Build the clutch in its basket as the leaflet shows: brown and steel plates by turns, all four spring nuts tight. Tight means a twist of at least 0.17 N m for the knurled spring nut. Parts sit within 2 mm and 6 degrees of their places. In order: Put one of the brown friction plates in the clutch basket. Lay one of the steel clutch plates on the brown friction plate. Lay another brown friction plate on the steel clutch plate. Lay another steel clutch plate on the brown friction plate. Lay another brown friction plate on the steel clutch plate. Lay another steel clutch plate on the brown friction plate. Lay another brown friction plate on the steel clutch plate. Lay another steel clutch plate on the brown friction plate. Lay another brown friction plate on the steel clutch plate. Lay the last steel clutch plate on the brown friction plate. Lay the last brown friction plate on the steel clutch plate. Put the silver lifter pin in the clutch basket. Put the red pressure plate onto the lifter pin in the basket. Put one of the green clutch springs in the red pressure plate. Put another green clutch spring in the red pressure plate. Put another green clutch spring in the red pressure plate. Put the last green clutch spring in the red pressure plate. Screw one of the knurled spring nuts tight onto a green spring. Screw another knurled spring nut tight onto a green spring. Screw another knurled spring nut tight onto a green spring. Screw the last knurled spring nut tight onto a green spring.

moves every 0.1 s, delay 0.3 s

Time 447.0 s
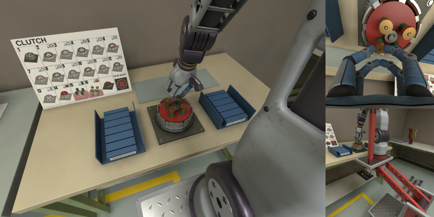C549 R520598358490598520410500456017t518483647i518517646m482505642r482495642e541467284 E481549

R504500500500541500500t500518493m500488494r500512494
R504500499500543500500t500517493i500476489m500489494
R504500498500546500500m500489495r500511495
R505500498500549500500i500477490m500490495r500510495
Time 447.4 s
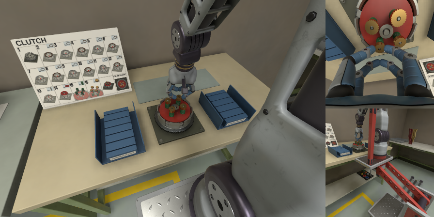C549 R522598358500598522400500502018t518483647i518517646m482506642r482495643e540467283 E481549

R504500496500555500500t501517493i500478490
R504500494500560500500t501516493
R503500493500563500500i500479491m500491496
R502501493500563500500t500516494r500509496
